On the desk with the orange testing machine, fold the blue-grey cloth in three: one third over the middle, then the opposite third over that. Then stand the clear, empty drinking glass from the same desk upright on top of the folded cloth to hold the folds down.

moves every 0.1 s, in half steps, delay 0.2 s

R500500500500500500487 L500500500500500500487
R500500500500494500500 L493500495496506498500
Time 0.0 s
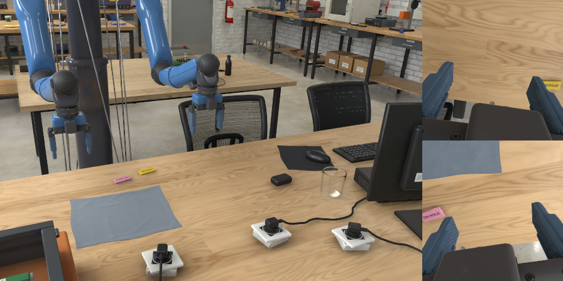C523 R395636538500600500410500456094e353596603 L500629583500600500410500457094e455594645

R501500498499482497475 L485502489492518494475
R500500496498470495500 L475506483484530491500
R498502495496460494476 L466508477480540487464
R498502495494454493500 L460508472478546486500
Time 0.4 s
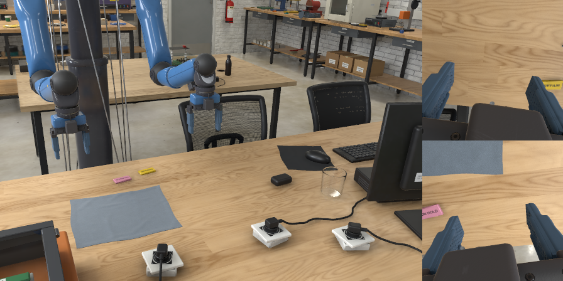C523 R395637537502600499417501445069e352596603 L497629580504600493405501469077e452595648

R500502496494450493487 L456508470480550487480
R501502494496450494500 L452510469481552488500
R501502494496450494487 L452512469484554491487
R501502494494450493500 L450512470489554491500
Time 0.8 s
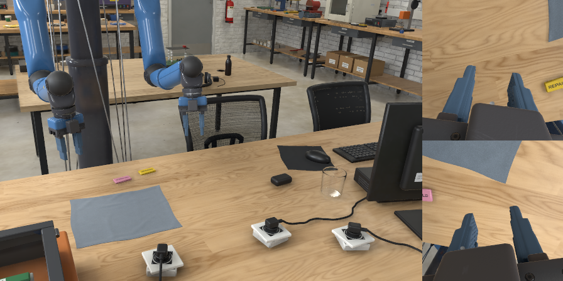C523 R395637536508600498447502415036e351597604 L486632573507596474401510511036e445598655

R501502494494450493500 L447510471492554492500
R500502496496450494500 L446510473496554494500
R500502496496450494500 L446512473500556496500
R499502493494450493500 L446512475503556497500
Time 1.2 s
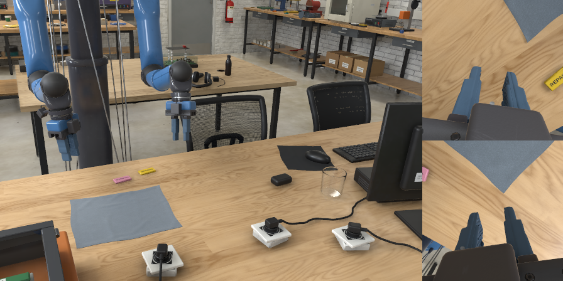C523 R395638535514599498478501402030e350597604 L475634567501595468412516545030e443599656

R501504494494448493500 L447512477506556501500
R500504496496450494500 L449512478512554503500
R499502497496454494500 L450510479514550502500
R499500497495462496500 L459508485514542502500
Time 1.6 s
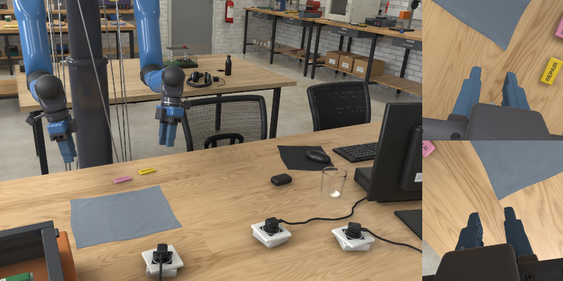C523 R395638534519598501517498402030e349597603 L463637562489596475440513579030e443597650

R501500498497472497500 L470506489512532503500
R500500500499484497500 L483502495506518502500
L494500499502506501500
hold
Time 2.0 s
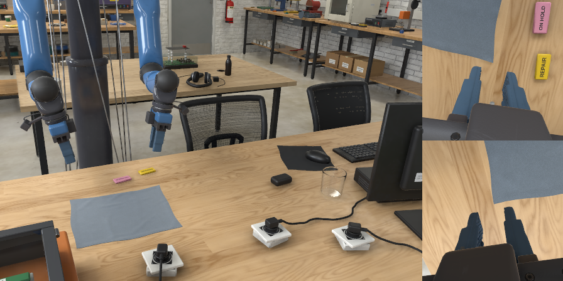C523 R395639533521598503539495408030e349597602 L456639559483598487461506592030e444595642

R500498500
hold
R500504500 L500504500
R500516500e501516498 L500516500e500518500
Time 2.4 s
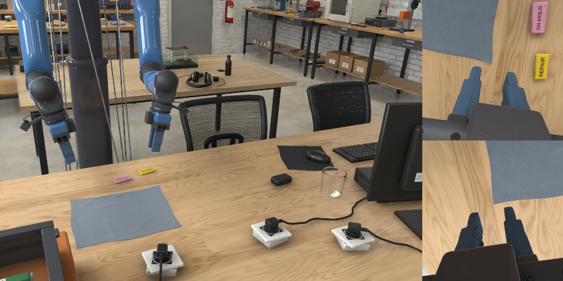C523 R395639533521598503539495408030e349597602 L456639559483598487461505592030e444595642

R500532500e501534498 L500532500e500536500
R500544500e500542500 L500544500e500544500
R500550500e500542500 L500550500e499542502
R500548500e500540500 L500548500e499542502
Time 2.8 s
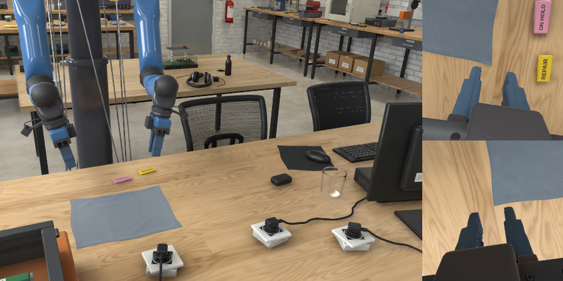C523 R395645533521598503539495408030e349603602 L456645559483598487461505592030e444601642

R500540500e500540500 L500540500e500540500
R500538500e500540500 L500536500e500540500
R500540500e500540500 L500540500e500540500
R500538500e500540500 L500538500e500540500
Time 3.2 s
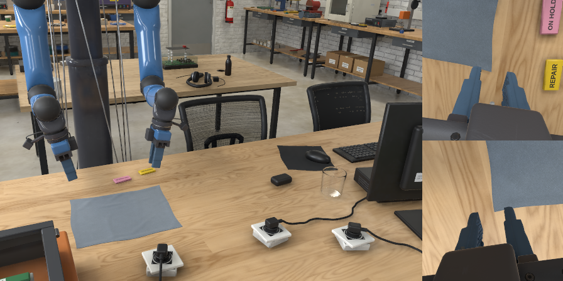C523 R395656533521598503539495408030e349612602 L456655559483598487461505592030e444610642

R500528500e501540498 L502528501e501540498
R500514500e501526498 L500514500e501526498
hold
R499498502
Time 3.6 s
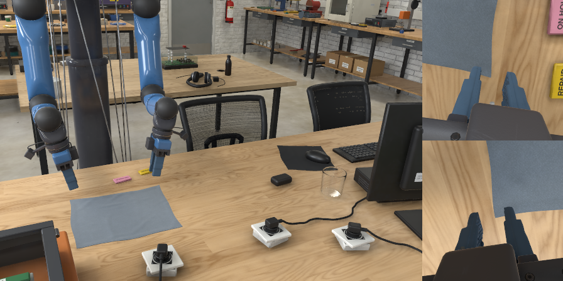C523 R395662533521598503539495408030e349620602 L456662559483598487461505592030e444618642

hold
hold
R504522500 L498522499
R509542499 L495542496
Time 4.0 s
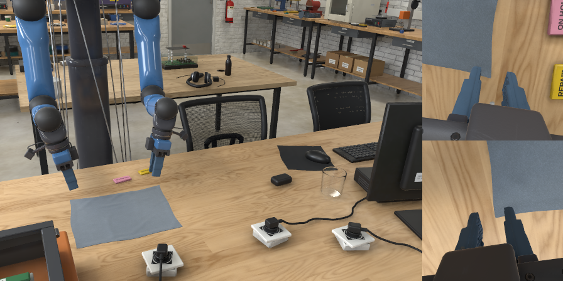C523 R395662533521598503539494408030e349620602 L456662559483598487461505592030e444618642

R511546500 L494546493
R508540501 L494540493
R504528502 L495528496
R502514501 L498514499
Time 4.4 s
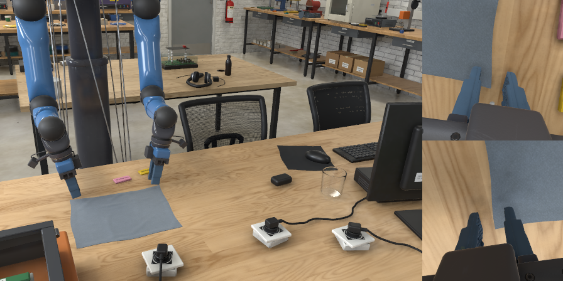C523 R397671533521598504539495408030e349620603 L455671558483598487461505592030e444618642

R502506496 L501504498
R503502493500500500493 L502502494500500500493
R504502491 L504502491
R505504489500500500485 L505502489500500500486
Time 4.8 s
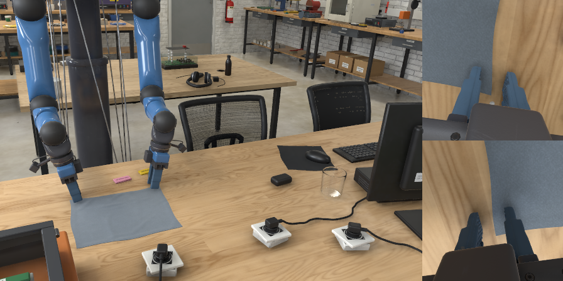C523 R397673532521598504539495408030e350619602 L455673557483598487461505592030e444617641

R505502489 L504502491
R505502489498500499478 L503502493500500500493
R505502489 L504502491
R505502489498500499470 L503504493500500500495
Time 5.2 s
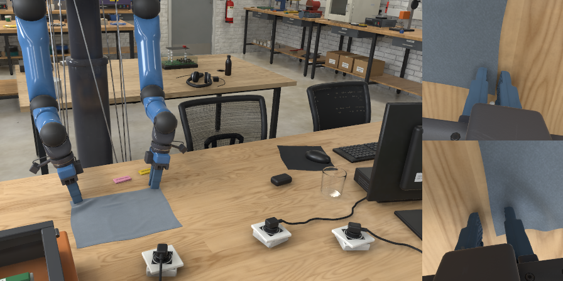C523 R398673531521598504539496408030e351619600 L456673555483598487461505592007e444617639

R504502491 L503504493
L502502496
R500500500 L503498499
R498494499 L502492501
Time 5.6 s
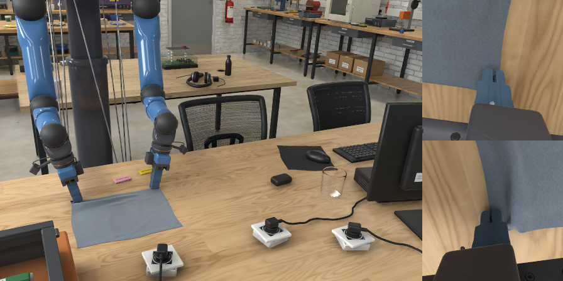C523 R399673529521598503539494408000e351618599 L456673554483598487461505592002e445616638

R499480497 L501480498
R502470496 L501472498
R501478498 L501480498
L500492500
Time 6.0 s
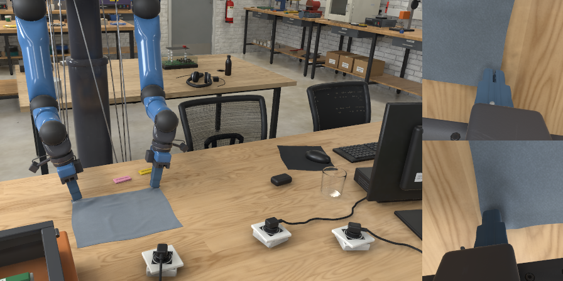C523 R399669529521598503539495408000e351618599 L457669553483598487461505592002e445616638

hold
hold
R493500517500500500530
R487504529
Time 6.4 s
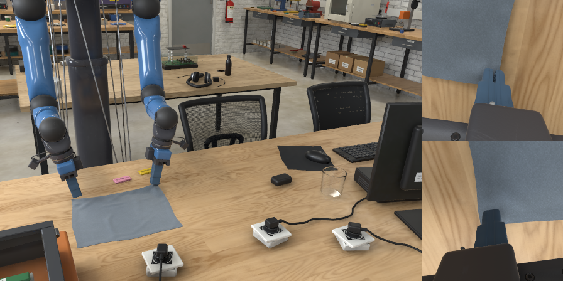C523 R399668529521598503539495408000e352618598 L457668553483598487461505592002e445616638

R493516525
R503526512
R505522504
R503514499
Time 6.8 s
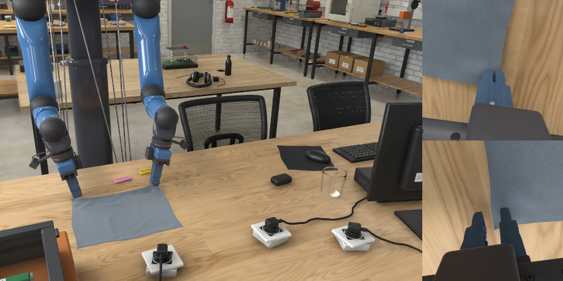C523 R398671533521598503539495408030e350620603 L457668553483598487461505592002e445616638

R502506496
R502502494500500500492
R504502491
R505502489500500500485
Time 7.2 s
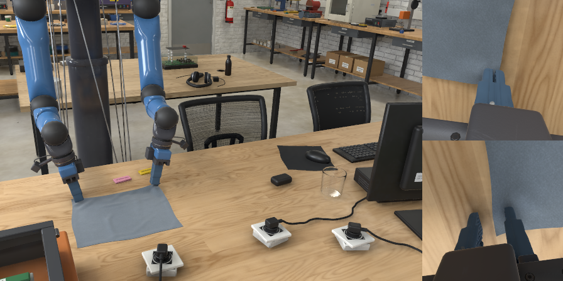C523 R398673533521598504539495408030e350620602 L457668553483598487461505592002e445616638

R505502489
R505502489498500499479
R503502493
R502502494500500500495
